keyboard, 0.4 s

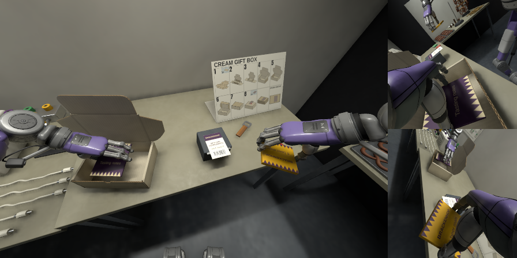R 249 335 192, 0 100 10, -93 -4 38, 86, tips 14 -4 124, 21 97 126, 4 98 125, -12 93 121. L -298 425 206, 12 99 1, -99 12 -8, 96, tips -7 10 118, 21 -124 112, 4 -98 125, -12 -125 109. Base. Head 0 50. Camera 520, 0 76 64, 100 0 0

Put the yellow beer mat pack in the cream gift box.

R> a87 f15 w2 q7 x15 L> a1 f64 x4
